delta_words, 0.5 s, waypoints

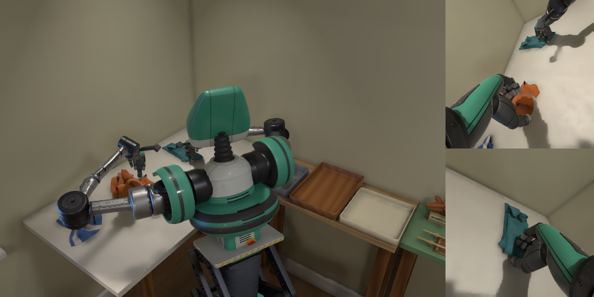R -165 1052 1675, -7 98 16, -40 -18 90, 27, tips 15 26 124, 21 68 125, 4 68 126, -12 68 121, -28 70 109. L -347 939 1371, 0 100 0, 8 0 -100, 54, tips 15 -12 124, 21 -81 125, 4 -82 125, -13 -82 122, -28 -84 109. Base. Camera 1072, 0 51 86, 100 0 0

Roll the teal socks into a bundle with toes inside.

R left 2 down 3 away 5 close 16t500508500i500492500m500490500r500492500l500489500 L right 0 close 1t500500500i500500499m500500500r500500499l501500500 B500500500
